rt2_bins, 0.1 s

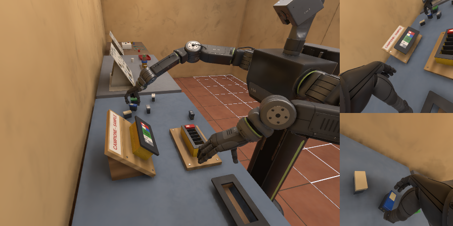R 691 -344 49, 0 0 -100, 83 -55 0, 57, tips 13 5 104, 20 74 106, 5 74 105, -8 34 55, -18 33 50. L 500 280 172, 0 0 -100, -91 41 0, 81, tips 13 10 103, 18 -89 104, 3 -90 105, -11 -90 102, -24 -88 86. Base. Camera 748 598 539, -25 -82 -51, -96 27 4

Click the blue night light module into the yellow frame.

0 128 128 127 128 128 128 74 128 128 128 128 128 128 128 128 128 128 128 128 128 128 128 128 128 128 128 128 128 0 128 128 128 128 128 128 128 128 128 128 128 128 128 128 128 128 128 128
